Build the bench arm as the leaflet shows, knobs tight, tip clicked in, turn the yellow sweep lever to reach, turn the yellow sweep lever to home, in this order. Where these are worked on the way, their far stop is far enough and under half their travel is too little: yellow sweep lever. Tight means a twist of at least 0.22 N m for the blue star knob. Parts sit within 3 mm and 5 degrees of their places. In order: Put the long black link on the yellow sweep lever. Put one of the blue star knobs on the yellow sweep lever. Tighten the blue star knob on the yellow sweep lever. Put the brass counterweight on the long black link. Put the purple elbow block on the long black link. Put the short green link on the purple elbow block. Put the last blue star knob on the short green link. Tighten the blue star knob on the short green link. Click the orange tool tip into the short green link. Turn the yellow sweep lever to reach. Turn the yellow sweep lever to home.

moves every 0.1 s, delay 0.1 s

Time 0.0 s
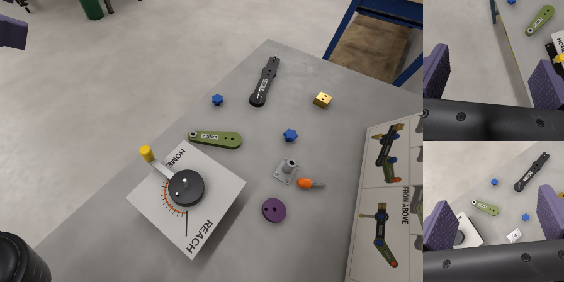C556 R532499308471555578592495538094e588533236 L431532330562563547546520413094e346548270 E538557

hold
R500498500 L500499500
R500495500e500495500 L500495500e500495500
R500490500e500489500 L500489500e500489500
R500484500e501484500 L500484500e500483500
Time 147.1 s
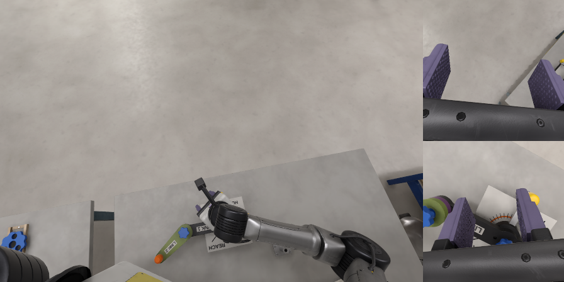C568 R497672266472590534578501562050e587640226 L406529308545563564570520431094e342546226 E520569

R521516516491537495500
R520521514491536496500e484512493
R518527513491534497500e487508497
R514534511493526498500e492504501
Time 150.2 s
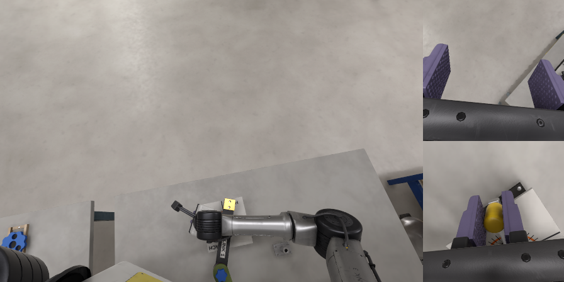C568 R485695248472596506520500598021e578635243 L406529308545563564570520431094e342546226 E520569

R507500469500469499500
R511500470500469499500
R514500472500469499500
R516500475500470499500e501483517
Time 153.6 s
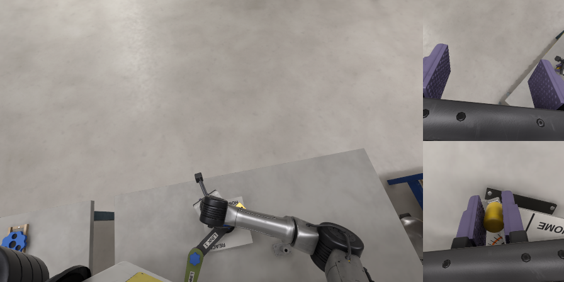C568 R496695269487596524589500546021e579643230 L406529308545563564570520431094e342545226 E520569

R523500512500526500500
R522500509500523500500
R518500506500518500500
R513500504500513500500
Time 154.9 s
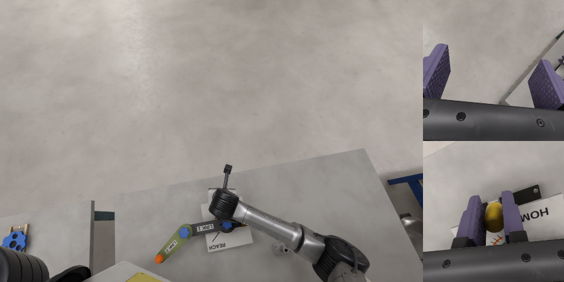C568 R509695274501596527600500497032e581645224 L406529308545562564570520431094e342546226 E520569

hold
R499500500500500500500
hold
hold
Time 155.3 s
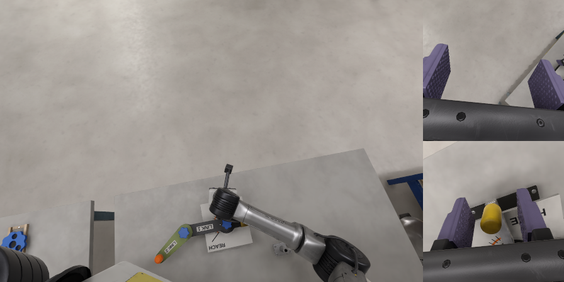C568 R509695274501596527600500497051e581645224 L406529308545563564570520431094e342546226 E520569

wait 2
R500488500
R500475499
R500462498e508489515
R500457495e511484522
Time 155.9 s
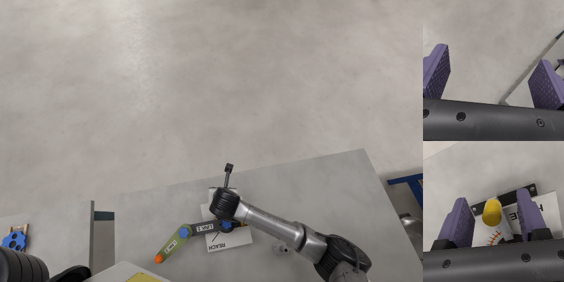C568 R509688274501596527600500497051e583643227 L406529308545563564570520431094e342546226 E520569

R500462495e510482523
R499473494e508484520
R499486496e504490513
hold
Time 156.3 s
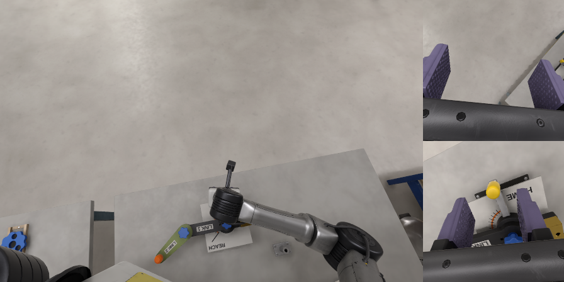C568 R509674272501596528600500497051e586636235 L406529308545563564570520431094e342546226 E520569

hold
hold
hold
hold
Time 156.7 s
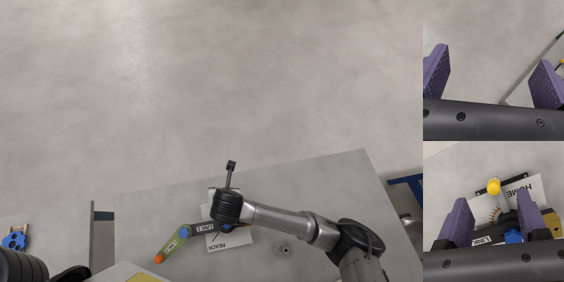C568 R509674272501596527600500497051e586636235 L406529308545563564570520431094e342545226 E520569

hold
hold
hold
hold
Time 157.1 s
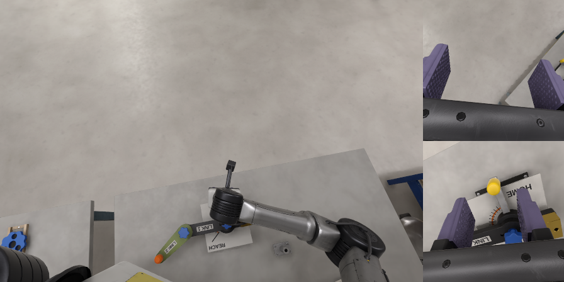C568 R509674272501596527600500497051e586636235 L406529308545563564570520431094e342546226 E520569

done
